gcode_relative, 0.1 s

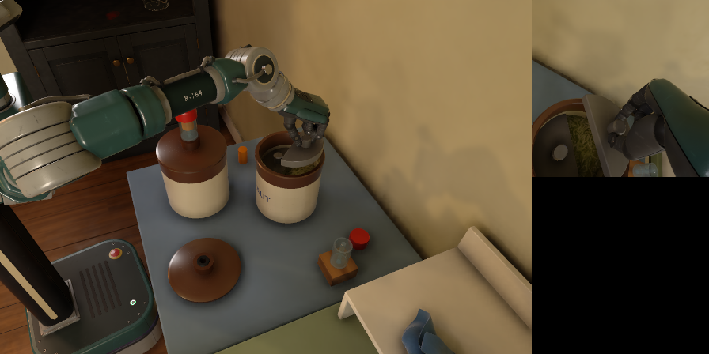R 584 -365 970, 7 -3 -100, 97 -23 8, 6, tips 15 32 124, 15 62 125, 7 45 63, -10 43 56, -22 42 51. Camera 201 -848 1491, 35 59 -72, 87 -50 1

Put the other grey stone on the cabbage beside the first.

G91 G1 X-1.8 Y0.5 Z-1.2 A0.1 B-0.1 C-0.6 S0.0
